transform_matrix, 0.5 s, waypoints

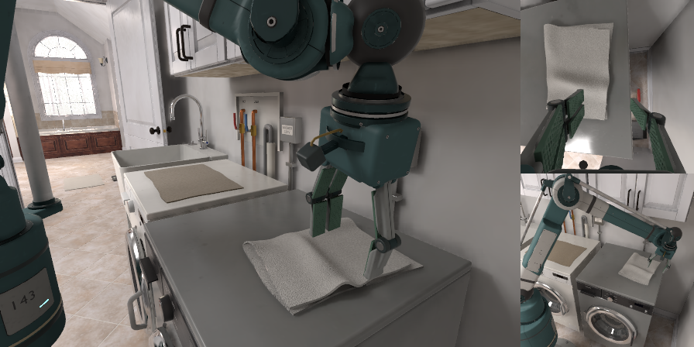R 909 -34 975, -3 23 -97, 63 -75 -20, 100. Camera 872 -458 1200, -23 94 -26, 97 24 -1
matrix: 0.773 0.634 -0.035 0.909 0.623 -0.748 0.230 -0.034 0.120 -0.199 -0.973 0.975; gripper: 0.100

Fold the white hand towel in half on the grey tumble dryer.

matrix: 0.778 0.628 0.025 0.914 0.612 -0.766 0.195 -0.024 0.142 -0.136 -0.980 0.979
